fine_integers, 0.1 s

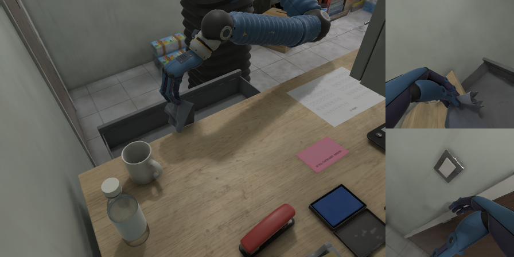R 844 87 516, 0 0 -100, 100 0 0, 116, tips 15 -27 139, 23 111 142, 6 111 142, -11 112 137. L 622 742 268, 24 0 -97, -97 0 -24, 0, tips 14 -32 144, 23 -45 143, 6 -46 142, -10 -42 138. Camera 849 1355 777, -29 -65 -71, -87 48 -9
84414,8700,51637,22208,22218,-48,11620,1503,-2702,13872,2304,11070,14223,605,11096,14214,-1055,11150,13746,62248,74245,26828,-20957,20964,-2531,0,1432,-3156,14395,2296,-4548,14320,631,-4622,14249,-1044,-4165,13769

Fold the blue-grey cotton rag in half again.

84430,8690,51594,22210,22223,-29,11620,1502,-2701,13873,2305,11069,14224,607,11094,14215,-1056,11148,13747,63151,79661,26868,-20810,20820,-2771,0,1548,-4535,14295,2064,-3670,13912,604,-4234,14048,-1045,-4159,13769
